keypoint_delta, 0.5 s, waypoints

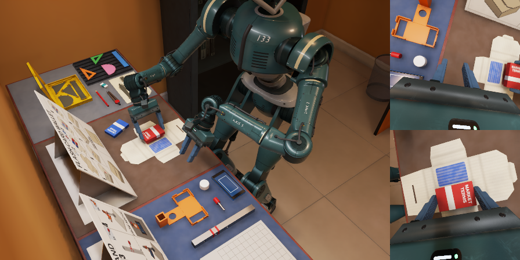R -179 1001 999, 29 87 -41, -81 -1 -59, 86. L -36 946 826, -42 85 -31, -60 -1 80, 36. Base. Camera 1032, 0 71 71, 100 1 0

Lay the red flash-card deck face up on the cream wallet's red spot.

R502510500496500496504500504 L500499500 B500500500
